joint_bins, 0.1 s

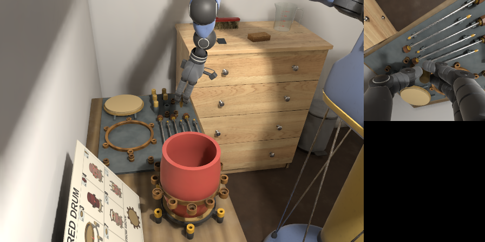R joints 106 62 -120 133 -81 -20 105, 568 -413 174, 18 -20 -96, 57 82 -6, 5, tips 0 -15 176, 15 6 174, -15 19 179. Torso joints 742. Base. Camera 810 571 782, -19 -79 -58, -98 21 3

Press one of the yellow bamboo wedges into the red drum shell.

137 116 122 133 130 135 143 0 128 128 128 128 128 128 128 128 128 126 128 128 128
